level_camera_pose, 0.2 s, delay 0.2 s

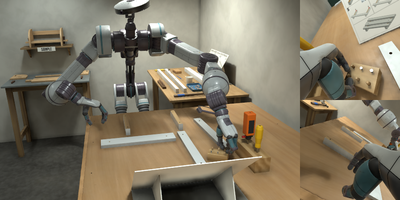R -327 622 1530, 14 99 2, 98 -14 16, 50, tips 22 22 153, 30 93 155, 6 93 154. L 336 664 1208, 0 100 0, -41 0 91, 8, tips 24 -38 133, 26 -78 135, 8 -55 93. Base. Camera 1496, -1 31 95, 100 3 0
R418655632514599502598486516050t500500500i500500500m500500500 L584666552500600500459500591008t500500500i500500500m500500500 B500500500

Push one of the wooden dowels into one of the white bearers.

Ri500499500 L584666552500600500459500591001t500495500i500505500
